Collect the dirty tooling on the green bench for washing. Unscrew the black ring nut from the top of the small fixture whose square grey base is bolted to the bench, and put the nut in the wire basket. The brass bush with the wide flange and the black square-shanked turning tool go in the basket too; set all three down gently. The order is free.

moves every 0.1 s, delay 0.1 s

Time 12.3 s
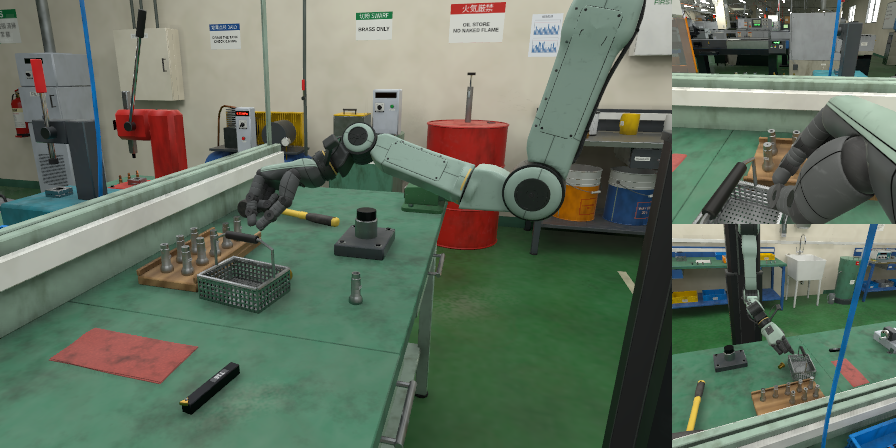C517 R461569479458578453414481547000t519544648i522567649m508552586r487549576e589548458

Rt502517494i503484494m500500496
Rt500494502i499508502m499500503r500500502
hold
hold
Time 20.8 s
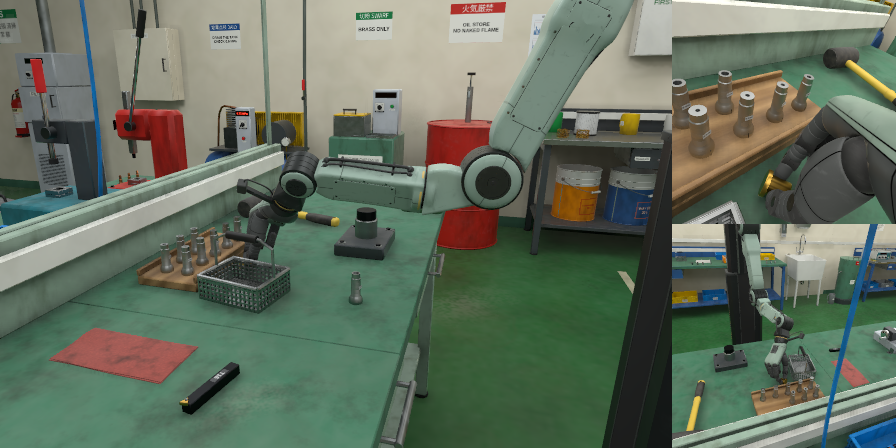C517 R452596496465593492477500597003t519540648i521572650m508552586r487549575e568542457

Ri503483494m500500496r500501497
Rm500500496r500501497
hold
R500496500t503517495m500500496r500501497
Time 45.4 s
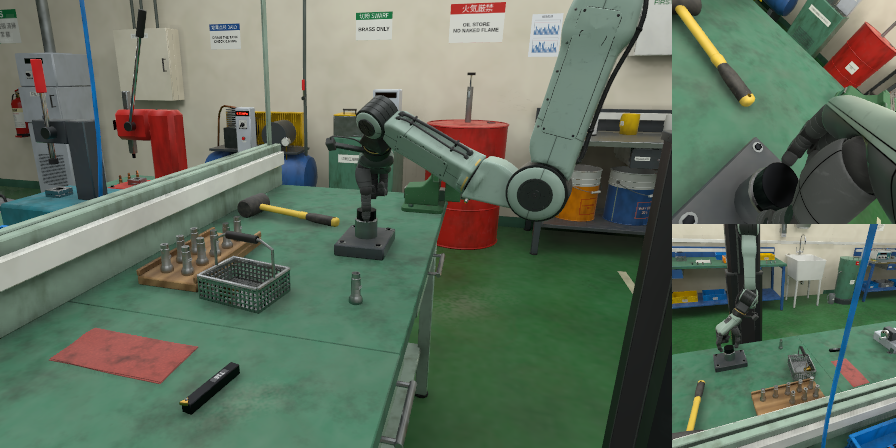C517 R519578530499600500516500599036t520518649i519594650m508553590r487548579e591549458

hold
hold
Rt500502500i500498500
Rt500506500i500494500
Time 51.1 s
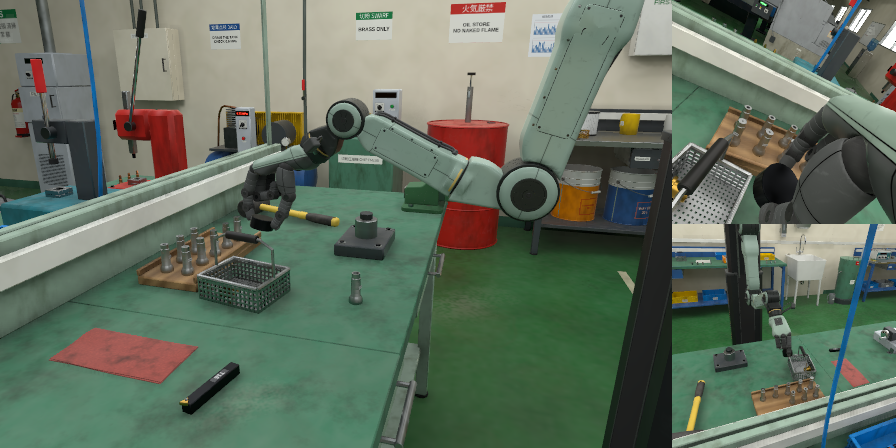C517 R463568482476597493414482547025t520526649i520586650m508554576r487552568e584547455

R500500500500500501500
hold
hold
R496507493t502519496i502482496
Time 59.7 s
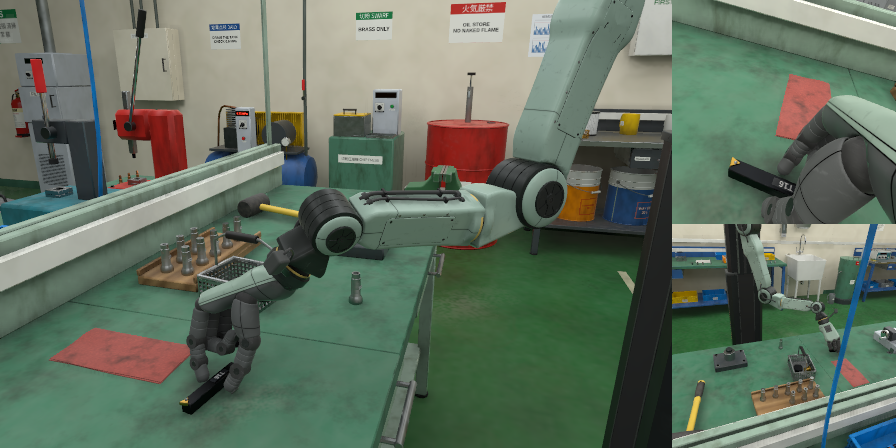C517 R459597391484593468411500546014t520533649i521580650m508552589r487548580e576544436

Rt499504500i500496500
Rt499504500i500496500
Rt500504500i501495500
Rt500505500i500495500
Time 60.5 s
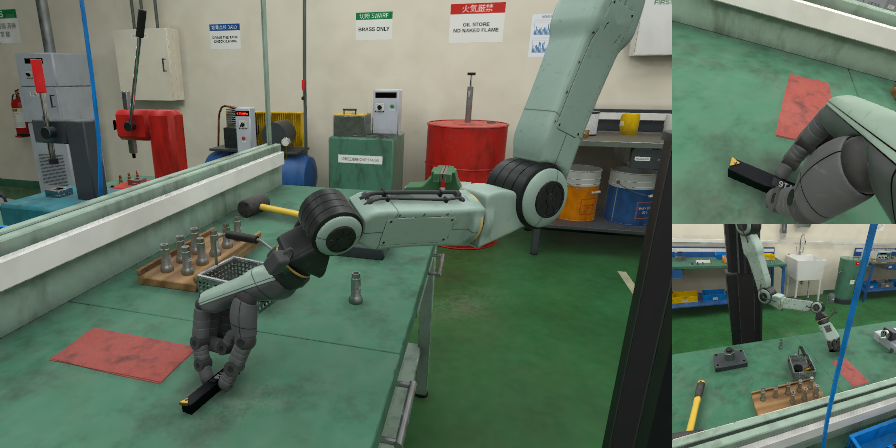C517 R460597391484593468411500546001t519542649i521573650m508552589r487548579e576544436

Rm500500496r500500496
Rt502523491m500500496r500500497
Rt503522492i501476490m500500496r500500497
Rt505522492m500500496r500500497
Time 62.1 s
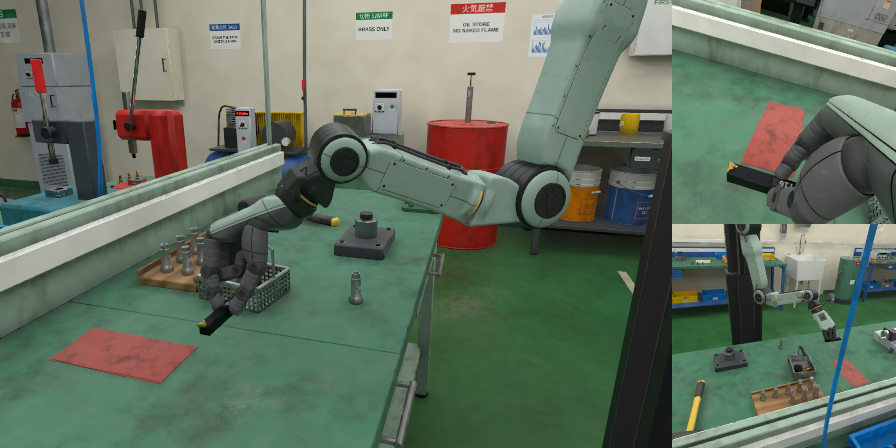C517 R462575407484593466408499539001t519543648i521572650m508554576r486552568e580546441

R509483548499494501500
R509483548499494501500
R509484549499494502500
R509485550499493502500
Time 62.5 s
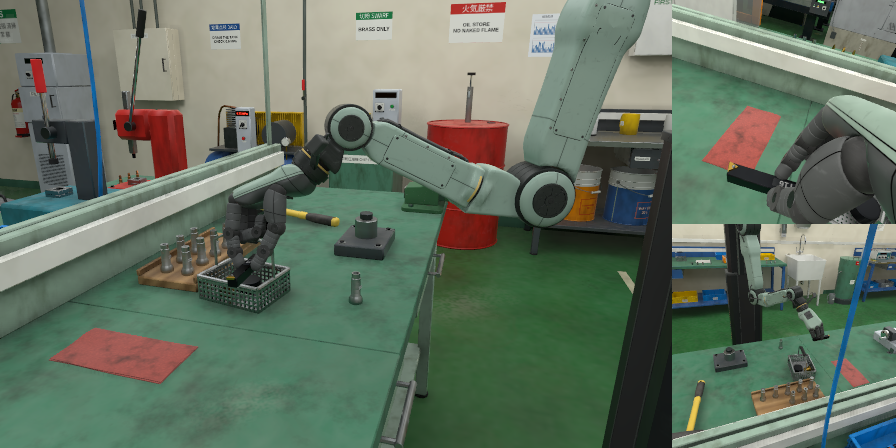C517 R467568428485592462405497530001t519543648i521572650m508554576r486552568e585548448

R509487550499493502500
R508489550499493502500
R507492550499492502500
R506496551499492501500
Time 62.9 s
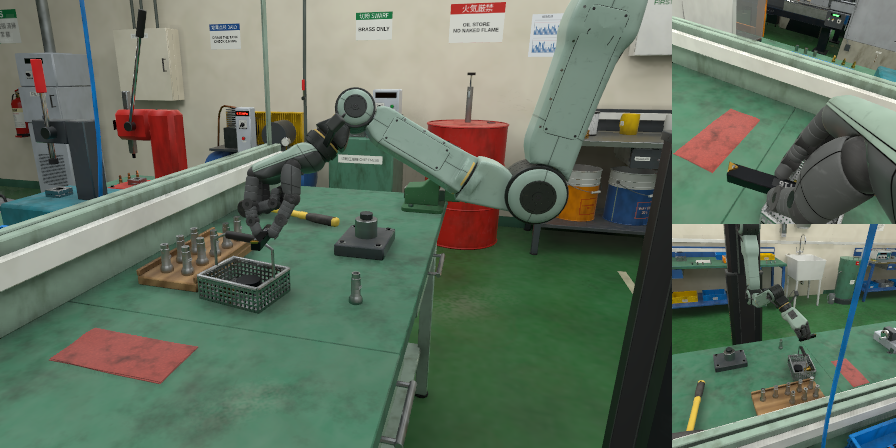C517 R470562450486590459402493519001t519543648i521572650m508554576r486552568e586548453

R506501551500493501500
R504509550499492502500
R500517547499491503500
R490522541499492502500
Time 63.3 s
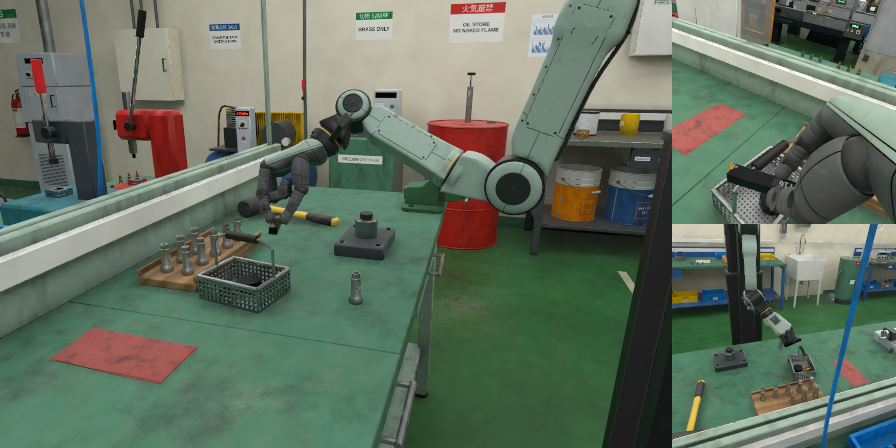C517 R473565473489589456401490506001t519543648i521572650m508554576r486552568e582546461

R480523531499494501500
R475519517
R477514505
R486507499
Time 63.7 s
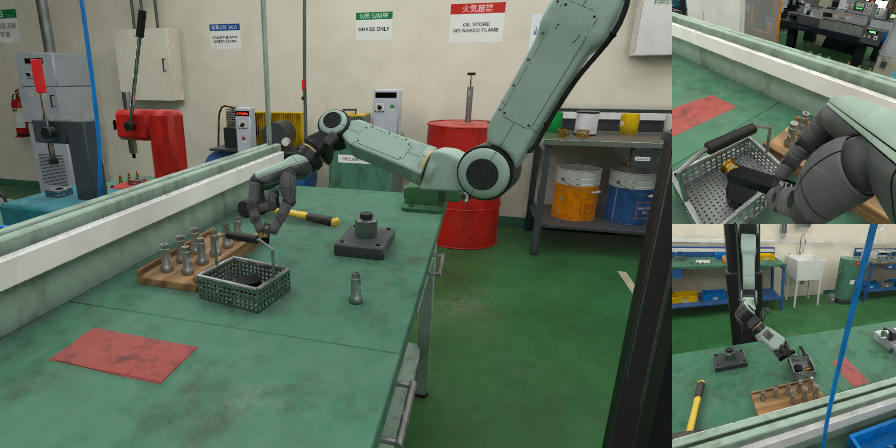C517 R464574484491588453401489498001t519543648i521572650m508554576r486552568e572542470

hold
hold
hold
R495503489500497501500t506521492i504479492m500500499
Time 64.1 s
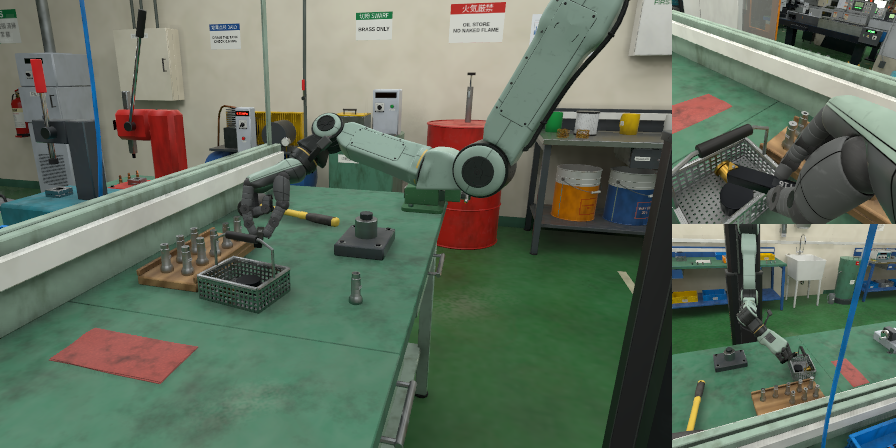C517 R462575484491588454401489499001t519543648i521572650m508554576r486552568e570541471

R489507479498494500500t505518494i503482494
R488508478495494500500t504515495i502485495
R490508480492495500500t503513496i501486496
R493509484488498499500t503512496i502488496
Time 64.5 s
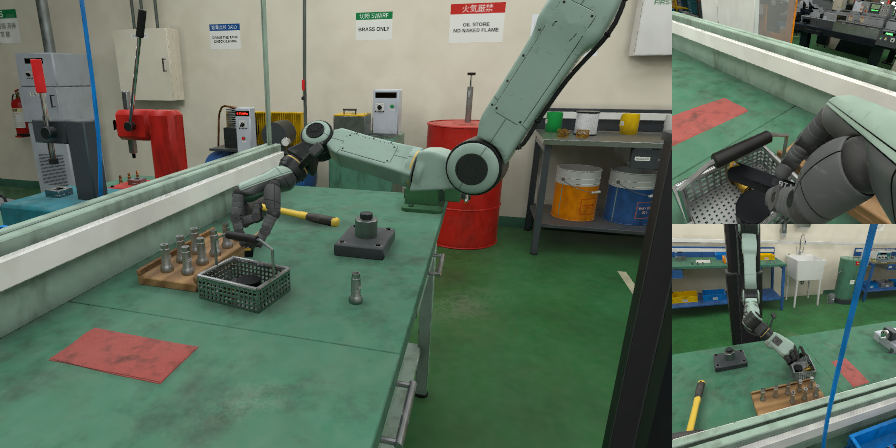C517 R458578475494586449401488491001t520543648i521572650m508554575r486552568e566540471

R495508488485500499500t503511497
R497509490485501499500i502489496
R498509491489501500500t502510497
R499511493499500501500i502490497
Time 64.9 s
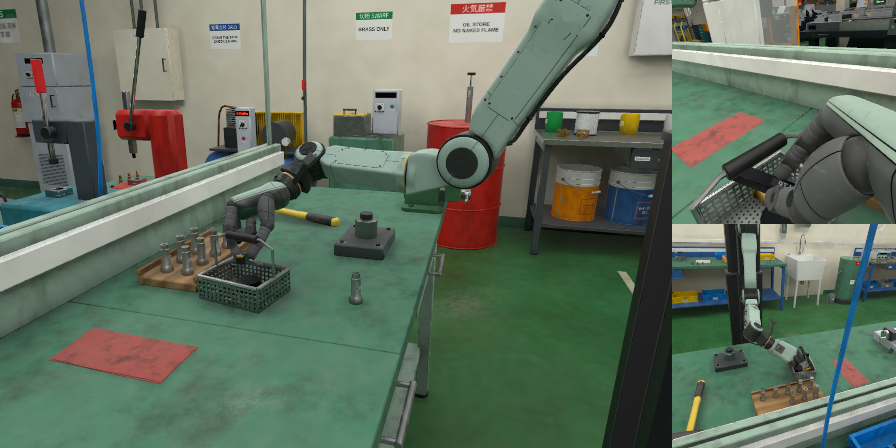C517 R455582469496573432401488493002t521542649i521572650m508554575r486552568e562537473

R500512495508500501500i501491497
R500510496510500501500
R500507498509500501500t501510497
R500506499508500500500
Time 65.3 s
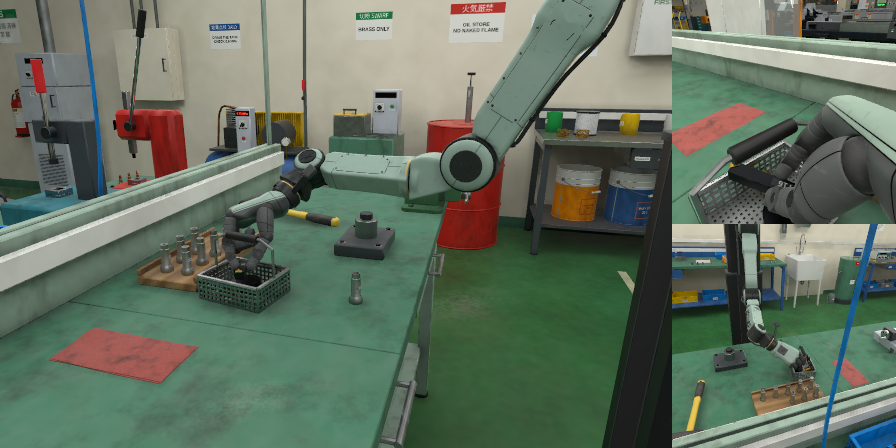C517 R455587467495579439401488492002t521542648i521572650m508554575r486552568e563538471

R500506499507500500500
R500505499506499501500
R500504499505499501500
R500502499503500500500
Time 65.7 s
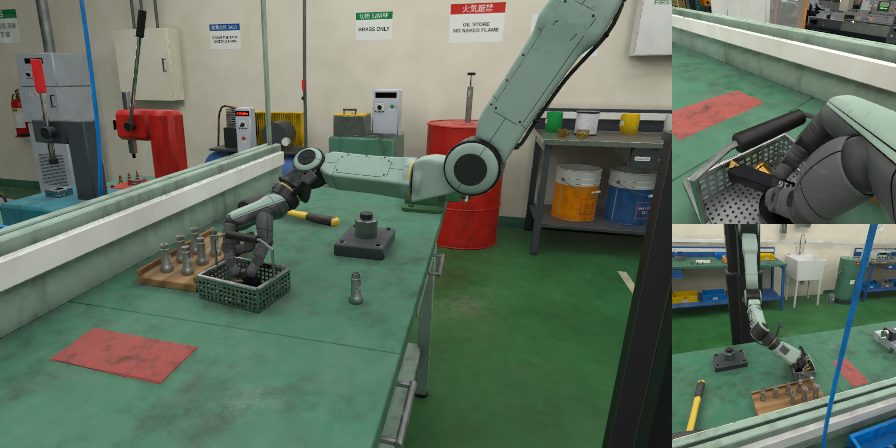C517 R455590467495585448401488490002t520542648i521572650m508554575r486552568e565539469

hold
hold
R500501500t501507498i501493498
Rt500502499i500498499
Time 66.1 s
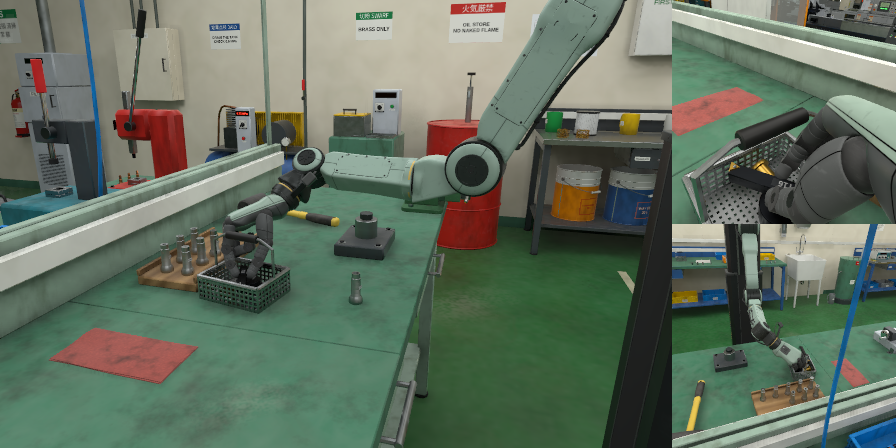C517 R455591467495586449401488490002t520542648i521572650m508554575r486552568e565540468

Rt500499500i500501500
hold
Rt500499500
R500499500t500498500i500501500
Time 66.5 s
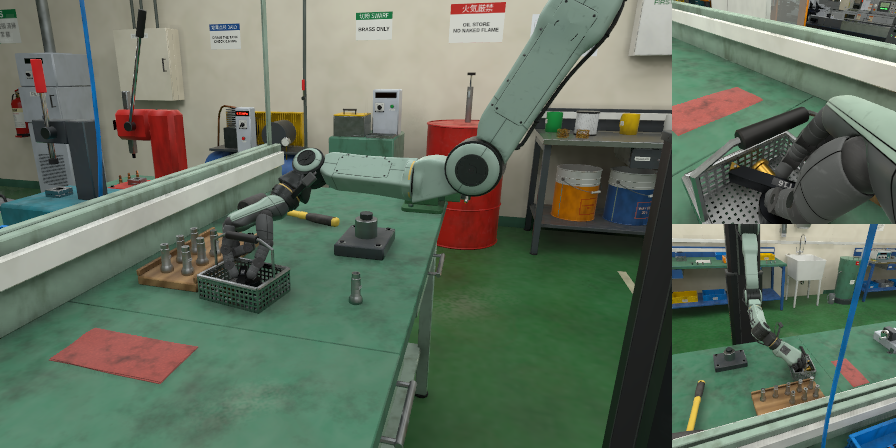C517 R455591467495586449401488490004t520541648i521574650m508554575r486552568e565540468

R500496501497500500500t500496500i500502500
R500493502494500500500t500496500i499504500
R501490503490501499500t500496500i500503500m500500502r500499502
R501487503486501499500i500501500m500499506r501497507
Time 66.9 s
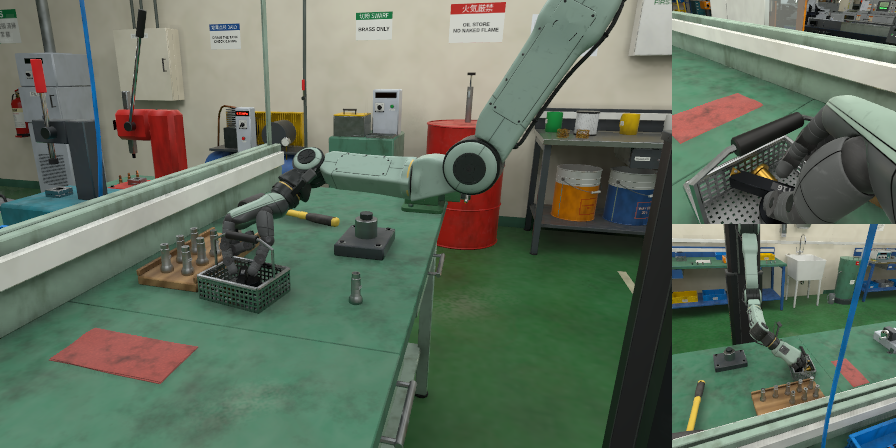C517 R455588467495583444401488491009t520537648i521577650m508554575r486552568e564539469

R501485504487500499500t499498500m500499509r501497508
R501485507492500499500m500500506r501498508
R502487509502500500500m500500503r500499505
R504489511512500501500m500500503r500500504
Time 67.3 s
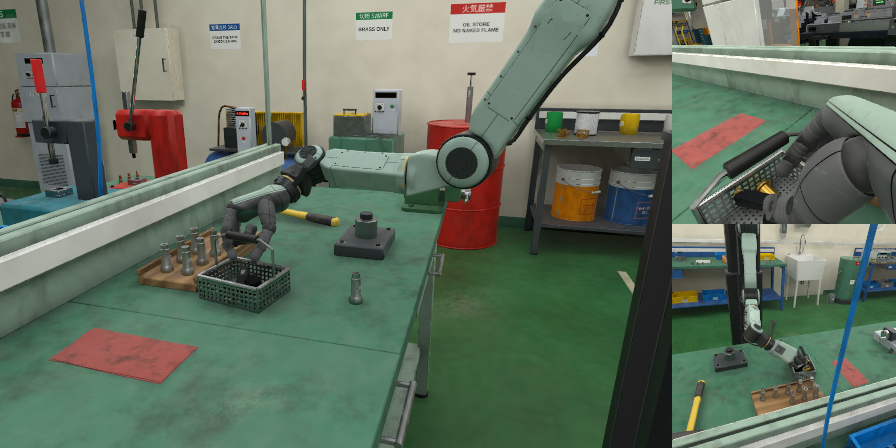C517 R456582469496574433401488493011t520535648i521578650m508553583r487549577e562537473

R506490513516500501500
R507489516515499501500
R511489525509499500500m500500503
R514490530
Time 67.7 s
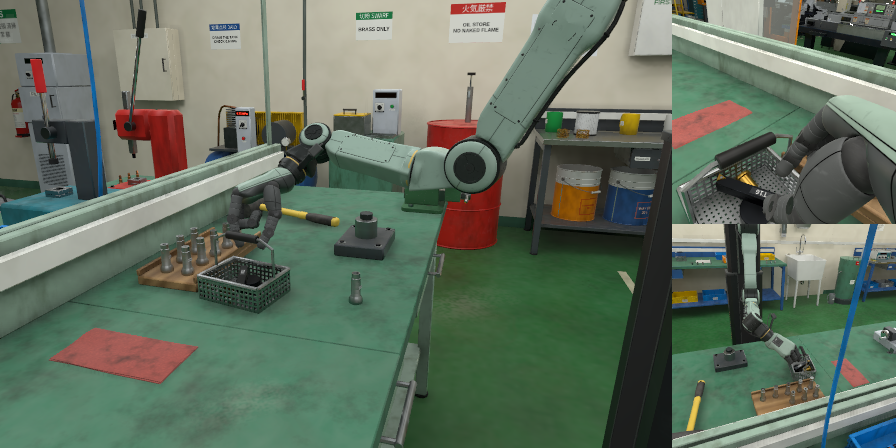C517 R458577477495586450401488490011t519535648i521578650m508552586r487549580e566539471

R510494521m500500503
hold
hold
R499500498501500500500
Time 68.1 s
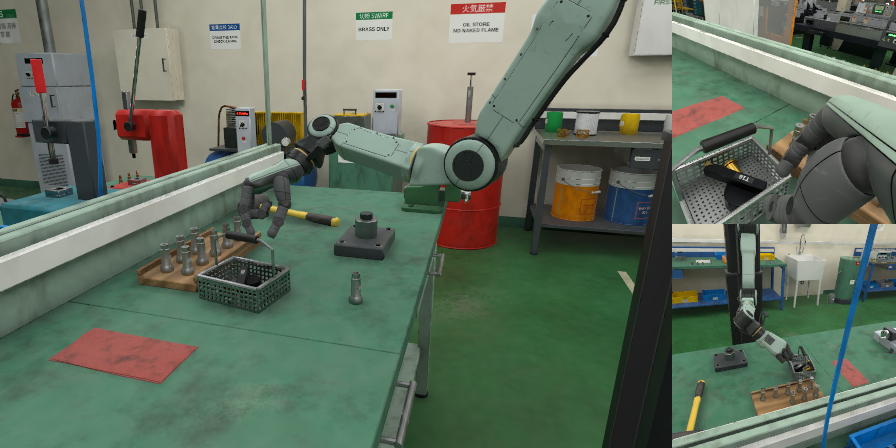C517 R462575484495587450401488490011t519535648i521578650m508552589r487549580e566539474

hold
hold
R507492498506501503500t500498500i499502500
R513484495513502506500t500494500i499506500
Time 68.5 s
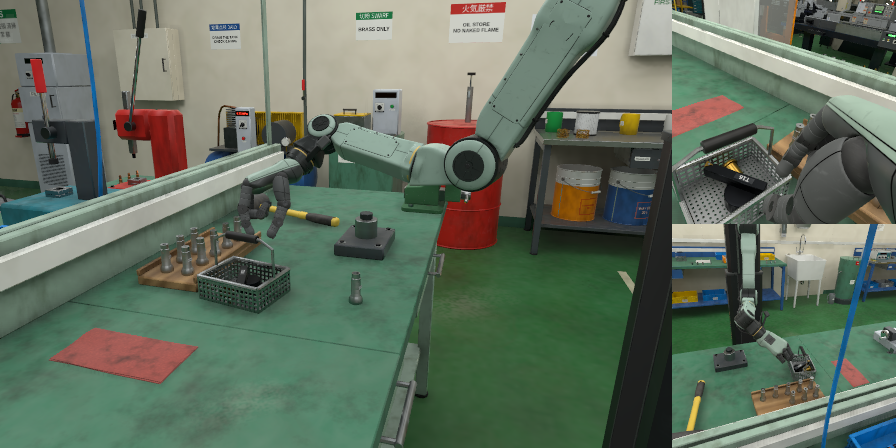C517 R462575484494588452401488490011t519535648i521578650m508552589r487549580e567539474

R517480492517503508500t500491500i499509500
R518479491518504509500t500489500i499511500
R518479492519504509500t500489500i499511500
R519477492520504509500t500488500i499511500
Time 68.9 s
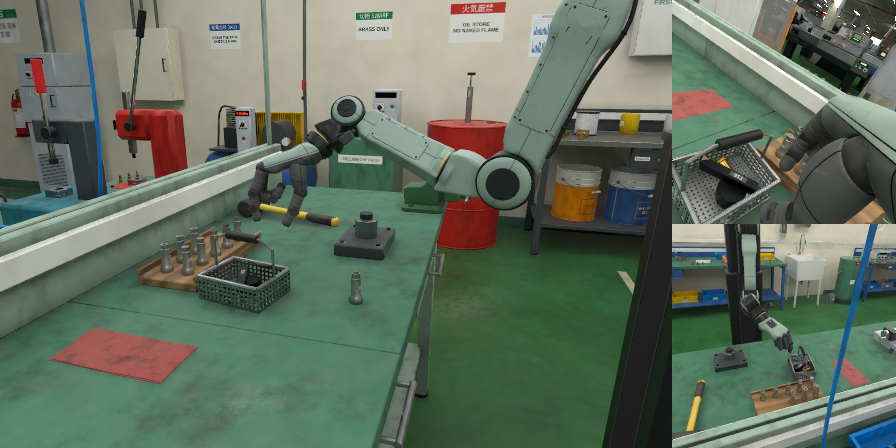C517 R469566482480595477403478491026t519525648i520588650m508552589r487549580e579545465

R519477492521504509500t500488500i500511500
R516482493517503508500t500488500i500511500
R511488495511502505500t500489500i500511500
R505494498505500502500t500489500i500511500
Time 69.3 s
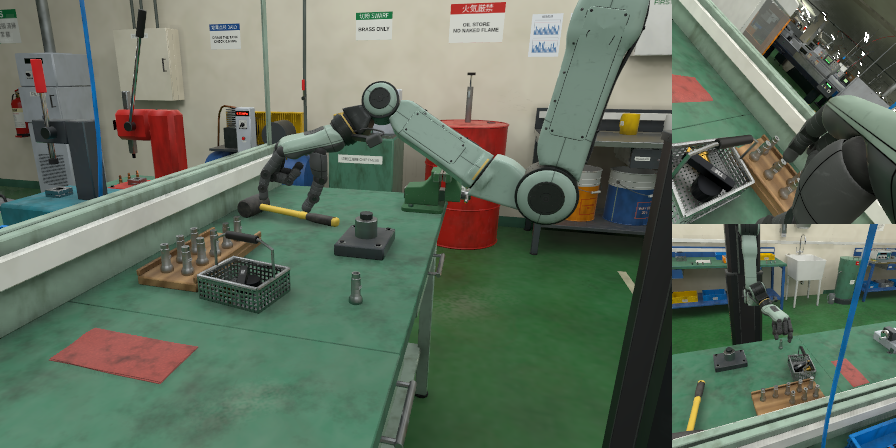C517 R476557480468594506406468489047t519511649i519602650m508552589r487549580e593549455

Rt500489500i500511500
R499501501500500500500t500488500i500511500
Rt500489500i500510499
Rt501489499i501510498
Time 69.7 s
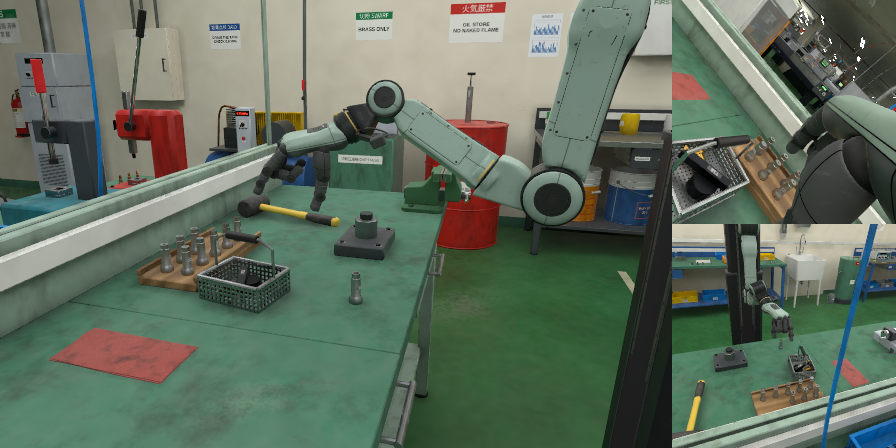C517 R477556480466594508406467488069t519496649i519617650m508552589r487549580e595549454

hold
hold
hold
hold
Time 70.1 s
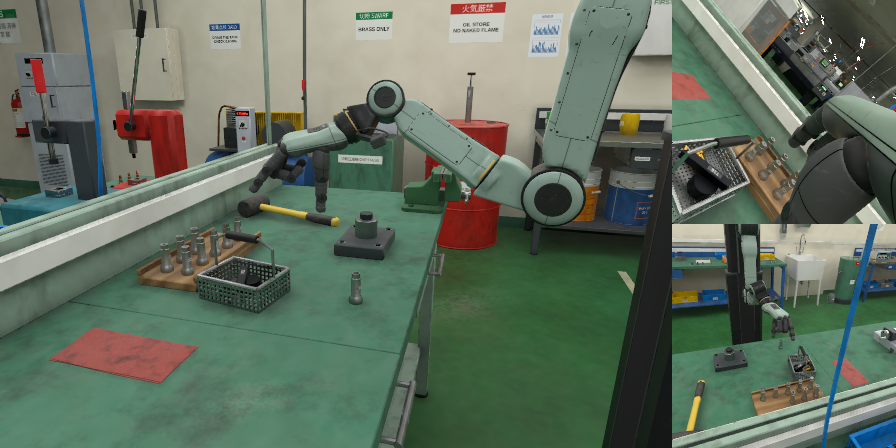C517 R477556480466594508406468488082t520487648i520625648m508552589r487549580e595549454

hold
hold
hold
hold
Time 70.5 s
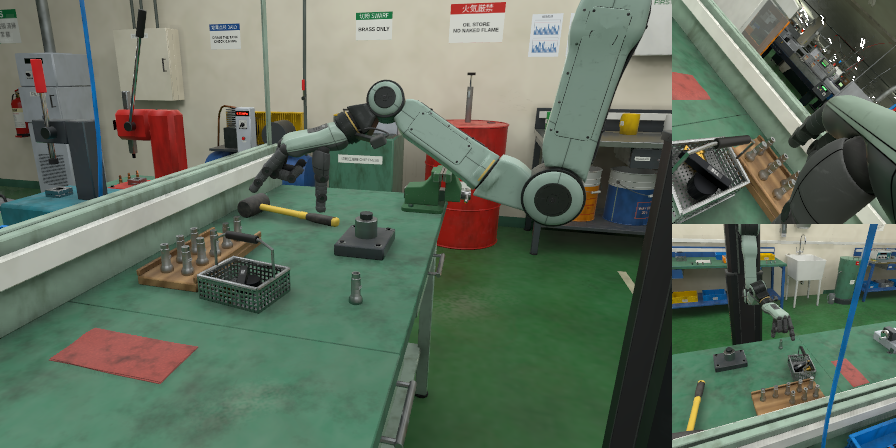C517 R477556480466594508406468488082t520487648i520625648m508552589r487549580e595549454

hold
hold
hold
hold
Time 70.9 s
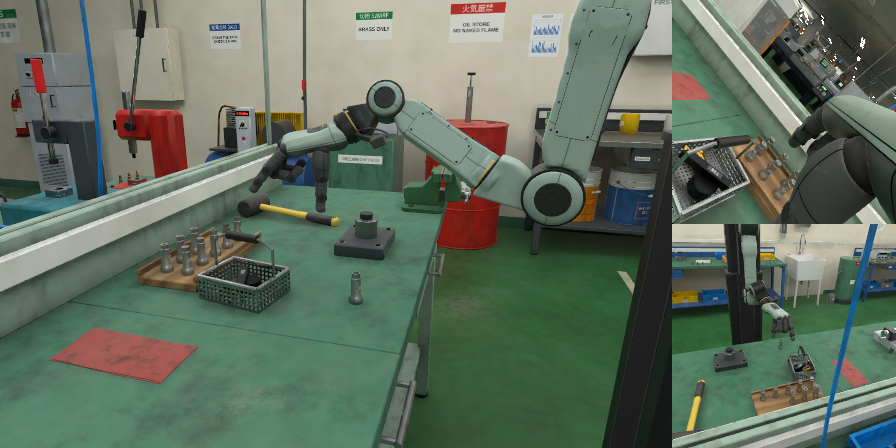C517 R477556480466594508406468488082t520487648i520625648m508552589r487549580e595549454

done
